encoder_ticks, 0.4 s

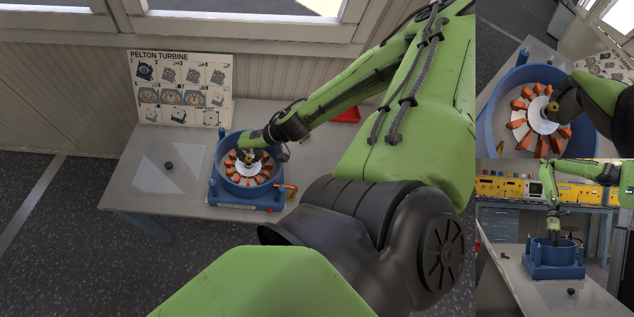R joints -51 108 125 -16 81, 373 -292 136, 1 -1 -100, 83 55 0, 17, tips 14 29 124, 23 61 125, 7 62 126, -10 43 56. Torso joints 705. Base. Head -37 57. Camera 104 -42 707, 43 -33 -84, -61 -80 0
1467,3278,3473,1871,2969,17,14,29,124,23,61,125,7,62,126,-10,43,56,705,0,0,2048,1624,2700

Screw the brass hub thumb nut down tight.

1457,3295,3515,1742,3148,2,17,51,117,22,52,122,6,51,122,-10,42,56,705,0,0,2048,1624,2700
